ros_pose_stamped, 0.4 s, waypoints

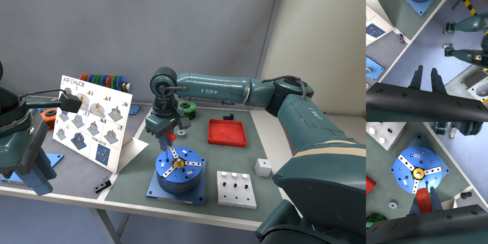R 449 -252 156, 4 1 -100, -24 97 0, 17. L 399 30 259, 0 0 -100, -96 27 0, 22. Base. Head -37 34. Camera 100 -53 517, 66 -50 -57, -60 -80 0
right_pose: {position: {x: 0.4487, y: -0.2519, z: 0.1564}, orientation: {x: -0.123, y: 0.992, z: 0.004, w: 0.018}}
right_gripper: {position: 0.0173}
left_pose: {position: {x: 0.3993, y: 0.0305, z: 0.2594}, orientation: {x: -0.606, y: 0.796, z: -0.001, w: 0.001}}
left_gripper: {position: 0.0219}
base: {forward: 0.0000, left: 0.0000, turn_left: 0.000}
head: {pan: -0.648, tilt: 0.602}

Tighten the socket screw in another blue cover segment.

right_pose: {position: {x: 0.4484, y: -0.2514, z: 0.1491}, orientation: {x: -0.125, y: 0.992, z: 0.007, w: 0.024}}
right_gripper: {position: 0.0005}
left_pose: {position: {x: 0.3996, y: 0.0303, z: 0.2593}, orientation: {x: -0.605, y: 0.796, z: 0.002, w: 0.005}}
base: {forward: -0.0004, left: 0.0001, turn_left: -0.001}
head: {pan: -0.640, tilt: 0.602}
